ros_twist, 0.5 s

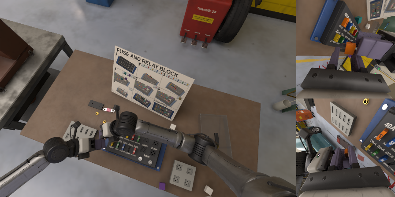R 333 171 1002, 0 71 -70, -1 -70 -71, 19. L 292 197 987, 0 -70 -71, 0 -71 70, 33. Base. Head -11 69. Camera 215 -11 1660, 36 -7 -93, -20 -98 0

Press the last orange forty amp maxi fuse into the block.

right_twist: {linear: {x: -0.001, y: 0.013, z: -0.013}, angular: {x: -0.02, y: 0.00, z: 0.00}}
right_gripper: {position: 0.000}
left_twist: {linear: {x: 0.000, y: 0.000, z: 0.000}, angular: {x: 0.00, y: 0.00, z: 0.00}}
left_gripper: {position: 0.001}
cmd_vel: {linear: {x: 0.000, y: 0.000}, angular: {z: 0.000}}
head: {pan: 0.00, tilt: 0.00}
